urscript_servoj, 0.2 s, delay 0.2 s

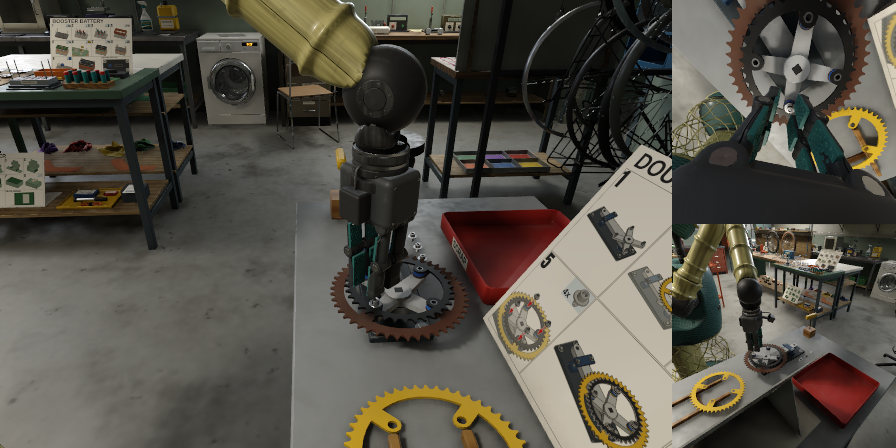R joints 148 -14 -54 124 43 -54 121, 491 -512 986, 1 0 -100, -28 -96 -1, 21. Torso joints 506. Base. Camera 75 -714 1312, 74 47 -48, 53 -85 0
servoj([2.5830, -0.2390, -0.9406, 2.1645, 0.7538, -0.9448, 2.1059])
rq_move(207)
set_torso([0.506])
set_base([0.000, 0.000, 0.0000])

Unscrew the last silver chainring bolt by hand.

servoj([2.5779, -0.2292, -0.9472, 2.2106, 0.7651, -0.9042, 2.2975])
rq_move(214)
set_base([0.000, 0.000, -0.0003])
